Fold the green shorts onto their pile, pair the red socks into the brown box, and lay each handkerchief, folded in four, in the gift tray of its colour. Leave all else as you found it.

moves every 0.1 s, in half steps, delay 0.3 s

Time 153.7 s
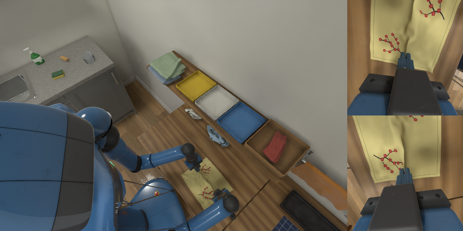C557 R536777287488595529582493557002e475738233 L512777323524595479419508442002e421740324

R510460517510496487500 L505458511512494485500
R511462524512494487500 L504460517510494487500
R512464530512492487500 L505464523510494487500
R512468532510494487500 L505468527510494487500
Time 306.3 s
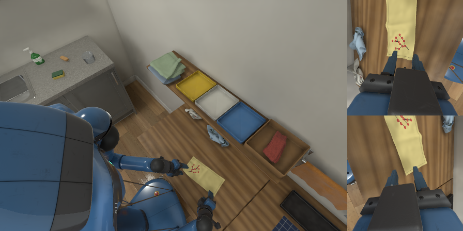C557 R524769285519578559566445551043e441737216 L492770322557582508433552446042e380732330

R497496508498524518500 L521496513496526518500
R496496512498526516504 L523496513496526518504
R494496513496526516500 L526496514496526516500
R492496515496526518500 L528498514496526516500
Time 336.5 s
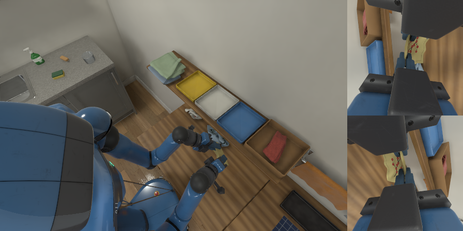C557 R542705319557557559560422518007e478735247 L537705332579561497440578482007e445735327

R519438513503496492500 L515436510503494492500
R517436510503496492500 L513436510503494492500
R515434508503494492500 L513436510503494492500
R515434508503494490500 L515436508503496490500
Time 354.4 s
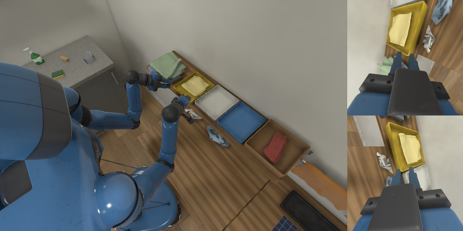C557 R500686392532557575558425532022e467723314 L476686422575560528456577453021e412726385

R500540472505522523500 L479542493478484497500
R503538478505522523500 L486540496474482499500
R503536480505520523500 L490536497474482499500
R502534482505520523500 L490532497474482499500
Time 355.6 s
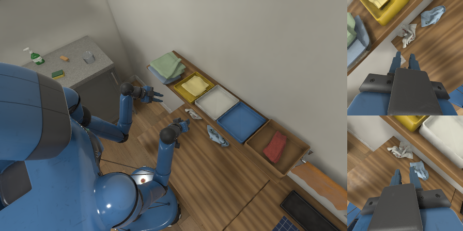C557 R497711373534566567593464487025e457736290 L461711417570568520487540409024e393737369

R503536490505520523500 L496534497474482497500
R503538490507520521500 L498538498474482499500
R503544492507518521500 L501546496474484499500
R505552493504514519500 L503552496478488499500
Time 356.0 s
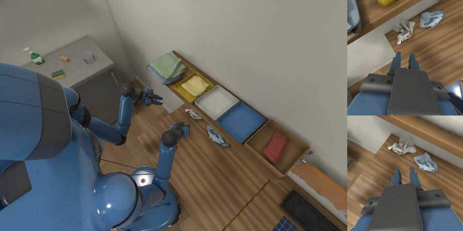C557 R498718371533569565594482472025e456737285 L460718417569570516501521402024e390738365

R512564500501504510500 L506564501488500502500
R519574507499494504500 L511576506497512506500
R527580512500492500500 L517582506499514506500
R530580516500492500500 L521580509499512506500
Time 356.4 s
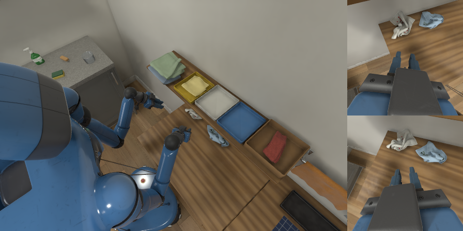C557 R499728369530571564591498458025e453739278 L460728416568572511513502401024e386739360

R532576518500490500500 L525576511501512506500
R533572523498490500500 L529570512501514506500
R541566529500492500500 L534564515499514504500
R545560538500492500500 L540558519499514504500
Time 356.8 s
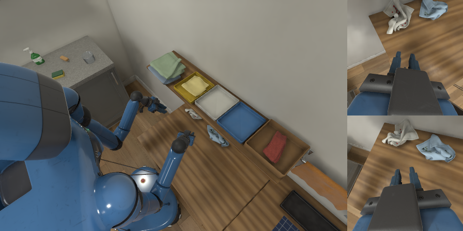C557 R504745371526572565593500463025e451739273 L464746418566575503504500400024e385739358

R549552545500494498500 L544550520501512504500
R554542549500496498500 L550542521501510504500
R556532554502496498500 L553534523501510504500
R555524558502496498500 L553526523500510502500
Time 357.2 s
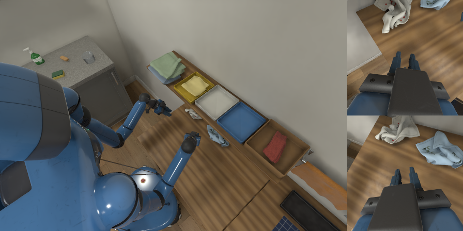C557 R513760378521572566595501469025e455739277 L471760421563577496493500400024e388739362

R551518557500496500500 L551518523500508502500
R548512553500496500500 L548512522502506502500
R535506541 L536504517502506500500
R523502527 L523500509
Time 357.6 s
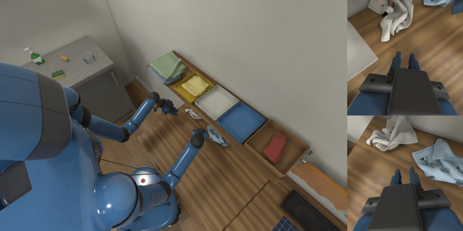C557 R524769390519571567596500472025e464735288 L483769426561579491485500401024e396736371

R508498513 L512498504
R501496504 L504498501500500500500
hold
hold
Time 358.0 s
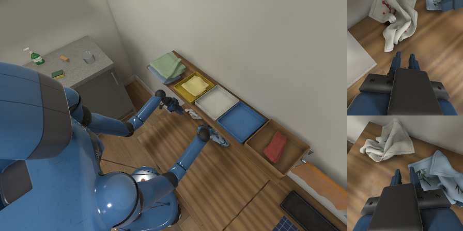C557 R533771399518571568597500474025e472731297 L491771430559580489481500402024e403732377

hold
hold
R501500504 L502500500
R505500509 L504500499500498500500
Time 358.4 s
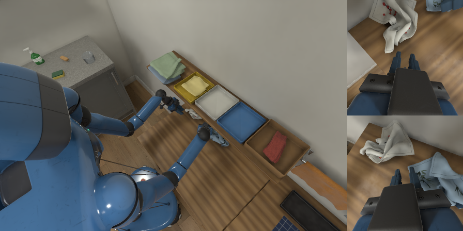C557 R533771399518571568597500474025e472730297 L492770430559580489481500402024e404732377

R510500515498498500500 L510500499500494500500
R515500522 L514502500500492500500
R517500526498500500500 L518502500500492500500
R517502526496500501500 L518504500500490500500
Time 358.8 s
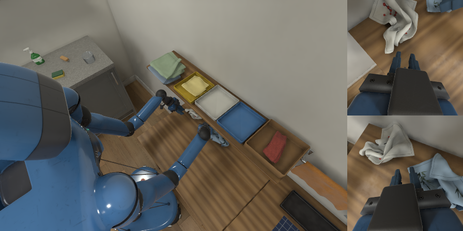C557 R534771401518571568597500474025e473730298 L493771430560580490482500402024e404732377

R517502526 L520506501500490500500
R517502526498498502500 L520506499500490500500
R517506526496498501500 L520508501500488500500
R517506526496500499500 L522512501500488500500
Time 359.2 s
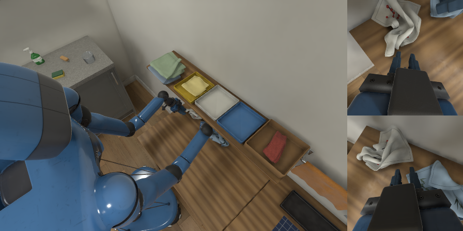C557 R537771407517573566597500475025e477725304 L497772430560580494489500401024e405732377

R514508528496500499500 L524512501500486500500
R513512528494500501500 L524514501500486500504
R509516523 L524518499500492500500
R506520519 L520522501500496500500
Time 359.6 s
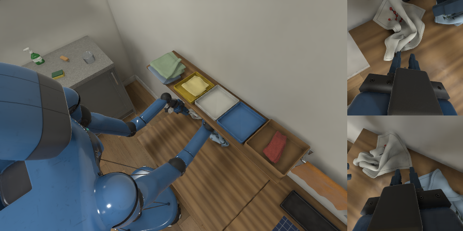C557 R541773413516575564597500476025e482719311 L502774430560580499498500400024e407731376

R504524515 L516520500
R502524512 L514518500
R501518508 L510514501
R499510504 L504510501500500500497
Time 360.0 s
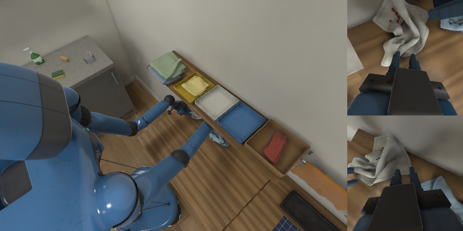C557 R543777418516576563597500476025e487710319 L506778430560580502504500400029e410730376

R500504500 L502504500
R500500500
hold
hold
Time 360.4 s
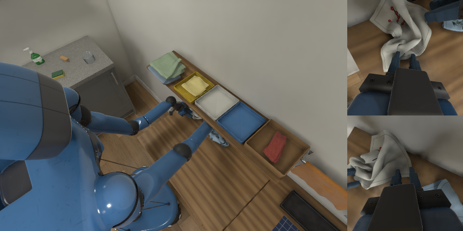C557 R543781419516576563597500476025e490702324 L508781430560580502504500400028e412729377

R500500500
hold
hold
hold
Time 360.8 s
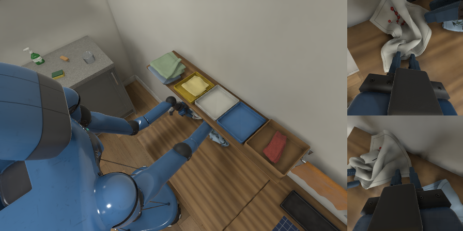C557 R543781419516576563597500476025e491701325 L508781430560580502504500400025e412729377

R500502500 L500502498
R500506500 L500508500
R500506498 L498510500
R498506498 L498510500
hold
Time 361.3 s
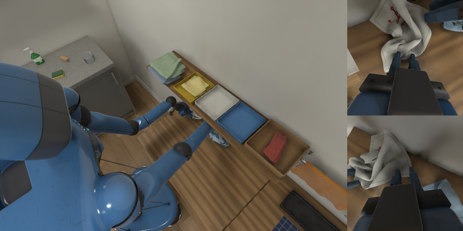C557 R543781419516576563597500476025e491700326 L508781430560580502504500400025e412729377

hold
hold
Re505488507
R500506498498500500496 L498508500500500502496
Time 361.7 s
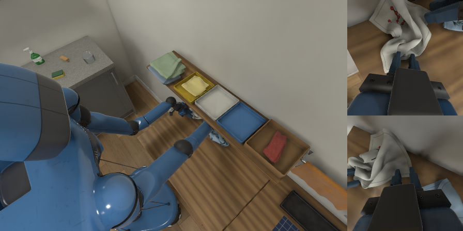C557 R543782419516576563597500476025e492697327 L508782430561579503504500400025e412729377

hold
L498508500498500502500
hold
hold
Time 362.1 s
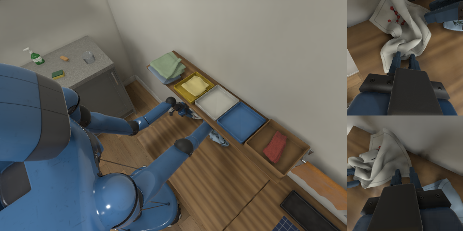C557 R543782419516576563597500476026e493695328 L508782430561579503503501400025e412729377

hold
R498506498500500500496 L500508498498500502496
Re498502498
R500506498500500500497 L500508498498500502497
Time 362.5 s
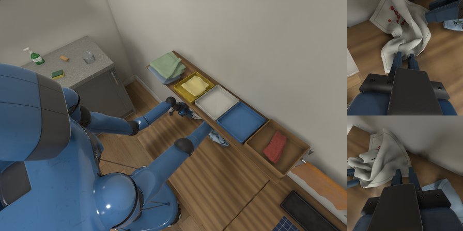C557 R543782419516576563597500476022e493695328 L508782430561579503503501400022e412729377

hold
hold
hold
R498506500498500502497 L500508498500500502497
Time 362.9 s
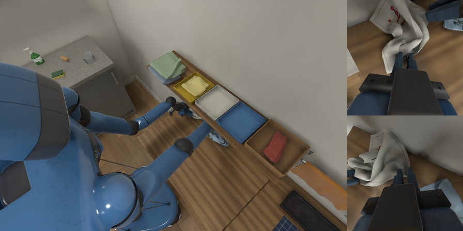C557 R543782419516576563597499476016e493695328 L508782430561580502503501400015e412729378

hold
hold
R500506498
R500506498498498500497e502496502 L498508498498500500497
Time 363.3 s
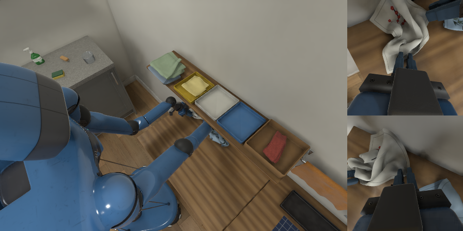C557 R543782419516576563597500475013e493695328 L508782430560580503503501400013e412729377

R500506498498498500506e502496502 L500508498498500500506
L500508500498500502500
hold
hold
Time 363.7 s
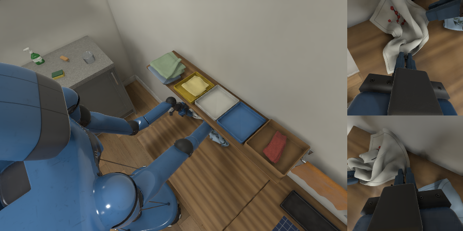C557 R543782419516576563597500476010e493695328 L508782430561579503503501400010e412729377

hold
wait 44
R500506500500500500505 L500508498498500502497
hold
hold
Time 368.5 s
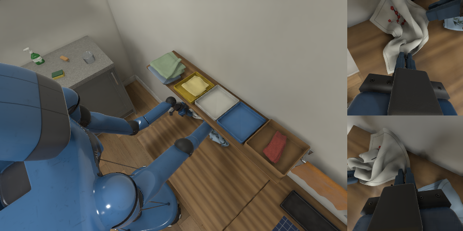C557 R543782419516576563597499476009e493695328 L508782430561580503503501400009e412729377

hold
R498506498498500502500 L500508498500500502503
R498506498498500502490
L500508498498500500495
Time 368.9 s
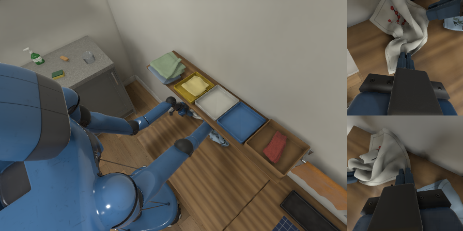C557 R543782419516576563597499476005e493696328 L508782430560580502503500400004e412729378

hold
hold
hold
hold
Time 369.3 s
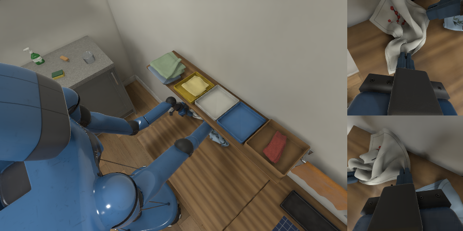C557 R543782419516576563597500476002e493695328 L508782430561579503504500400004e412729377

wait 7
R498500502500500500500e484540482 L496502497
R495492495500504500500e465580457 L494494497
R488478486500508500500e453592445 L492482497
R481464479502510500500 L487466492
R473460474502512498500 L480460485498500498500
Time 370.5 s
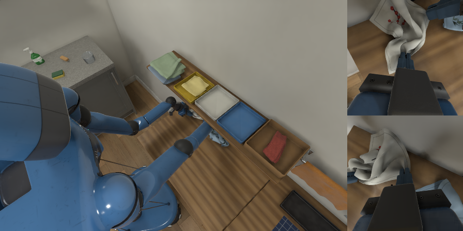C557 R543782419516576563597500476002e492699326 L508782430561579502503500400003e412729377

R468462468502516498500 L476462481498496498500
R467468461502518500500 L473468476500494498500
R467472457502518500500 L470474470500496498500
R470476454502518500500 L468478468500496498500
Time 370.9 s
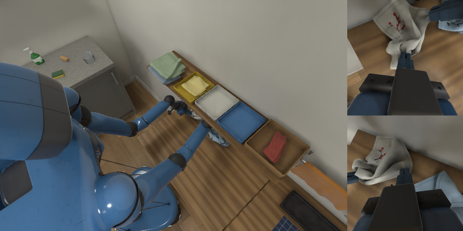C557 R539775415520576562595500469002e482717315 L505776429561579502504499400003e409731375

R470480452500518500500 L468480466500494498500
R470480450500516498500 L468480466500494500500
R470480450502516498500 L470480468500496500500
R472478450500518500500 L474478470498494498500
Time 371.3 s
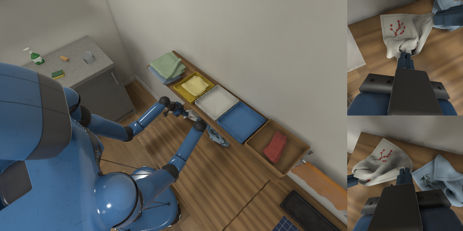C557 R532769406528575560590500457002e472727304 L499769423562579504508500400003e402735369

R472474450500516500500 L478476471498494498500
R474474450500516500500 L479474473500494500500
R476474449498516502500 L479474475500494500500
R476472449498516502500 L479474473500494500500
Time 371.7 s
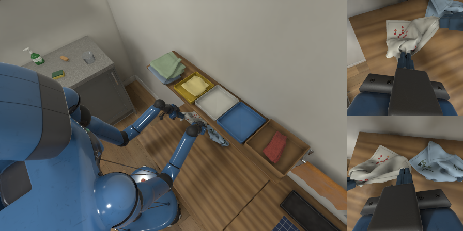C557 R526764395536575556584500446002e464733294 L492765415562578507512499401003e395738362

R474472450500516500500 L481472473500492498500
R478474451500516500500 L483474476500492498500
R482474453498516500500 L486474480500494498500
R487480464498512500500 L490480485500496500500
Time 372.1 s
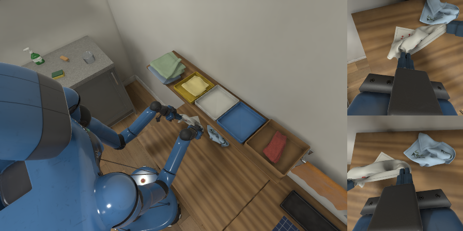C557 R520758383542575551577500436002e458737287 L488759409562578510517499401003e390739358

R491486475498508500500 L493486491
R496492483 L495492495500498500500
hold
R502500498500502500500
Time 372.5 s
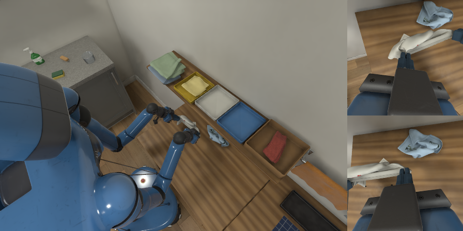C557 R516753374547575546570500428002e454738281 L484753405563577513521499402003e387739355

hold
hold
hold
hold
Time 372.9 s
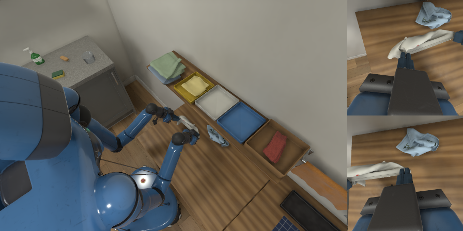C557 R515752372548575545568500427002e453739280 L484752404563577513522499402003e387739355

hold
R500492498 L498498500502502500500
R497482496 L497496496502504500500
R493470493500500498500 L497494490500506500500
R489460492501500496500 L498492484500508498500
R485450492503502496500 L497490479502512498500
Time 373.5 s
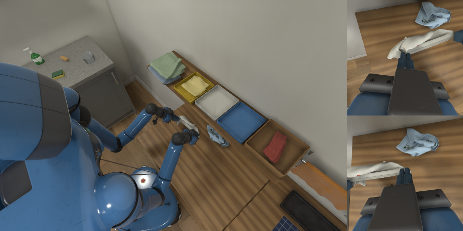C557 R514751371548576545568501427002e453739280 L484752403563577513521499402003e387739355

R483446494503502496500 L497488477502514498500
R483444494503500496500 L499486478500514498500
R484444496503500496500 L501486478500512498500
R484446496503500496500 L501486478500512498500
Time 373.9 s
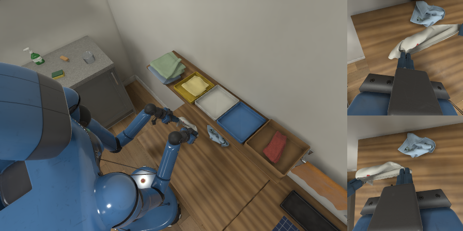C557 R512741370550574546568500426002e453738280 L483750399564576509513500401003e386740354

R484446498503500496500 L501484478501514496500
R486444500504500497500 L501482478501516496500
R486444500505500495500 L501480476501516496500
R485444504505500495500 L503480476499516496500
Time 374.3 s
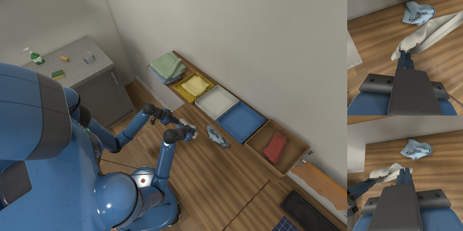C557 R508729369552571547568500427002e454738283 L483747395566575503504500400003e385740354

R483444506505500495500 L505478478499518496500
R485446506 L505478480501516496500
R487452506503500496500 L504480482501514496500
R489464507503500496500 L502486484498512498500
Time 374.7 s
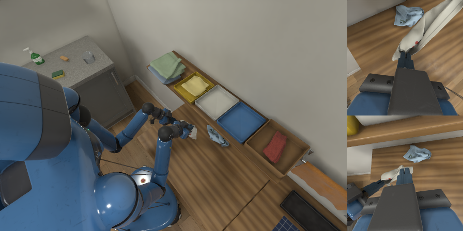C557 R505717369554568550568500427002e455737288 L484743389569573494492500400003e385740354

R494476503502500498500 L501490490498508500515
R498486502
R500492500 L500498498500500500532
R500494500
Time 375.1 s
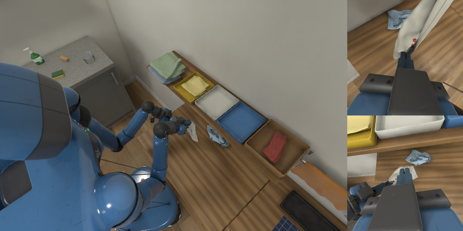C557 R502708370556565551568499427002e455734295 L485739386569571487482500402003e387739355

R500494500
hold
R500498500
R500496500500502498500 L498502500
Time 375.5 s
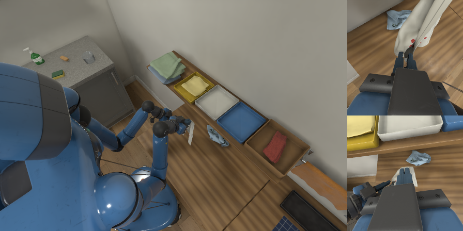C557 R502706370556565552568500427002e456734297 L485739386569571487481500402020e388739355

R500494500 L494504501500500498500
R500490500 L488508502500502498500
R500484498502500498500 L484510502500502498500
R500482498 L484512502501502496500
